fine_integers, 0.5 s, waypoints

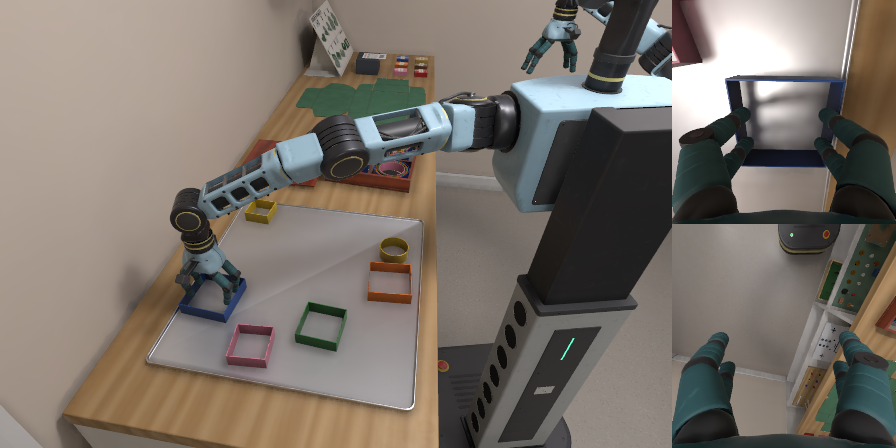R 540 -178 1161, 0 0 -100, 0 100 0, 112, tips 19 -66 131, 19 66 131, -19 66 131, -19 -66 131. L -23 789 889, 0 0 -100, 34 94 0, 70, tips 19 44 131, 19 -43 132, -19 -43 131, -19 44 131. Base. Camera -682 568 1589, 78 -6 -63, -9 -100 0
54001,-17847,116090,-11,-31406,31,11170,1857,-6586,13115,1857,6570,13121,-1857,6571,13121,-1857,-6570,13121,-2301,78918,88909,-5395,-30949,45,7048,1864,4390,13111,1857,-4278,13153,-1857,-4300,13129,-1857,4358,13124,0,0,0

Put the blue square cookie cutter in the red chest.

54001,-17913,116094,-13,-31412,24,11170,1857,-6583,13116,1857,6567,13122,-1857,6567,13122,-1857,-6567,13123,-2338,78907,90419,-5397,-30959,30,9343,1864,5288,13011,1857,-5683,12934,-1857,-5509,12927,-1857,5356,13024,-2,5,3
